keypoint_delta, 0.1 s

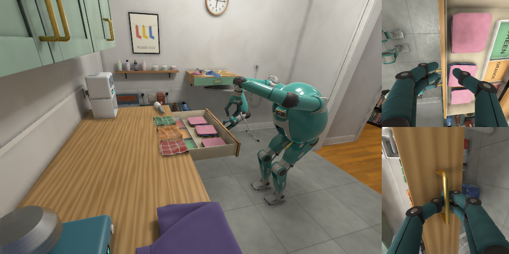R 281 640 1292, -86 46 -22, 44 89 12, 0, tips 0 -3 143, 12 1 145, -12 0 145. L 300 454 1129, -12 99 6, -98 -10 -19, 27, tips 0 23 145, 12 -21 147, -12 -21 147. Base. Camera 1433, 1 44 90, 100 -3 0

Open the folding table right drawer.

R504498500500501500501501500t500520488i500483489m500483489 L502499500494500500503501502t500500500i500500500m500500500 B493500500
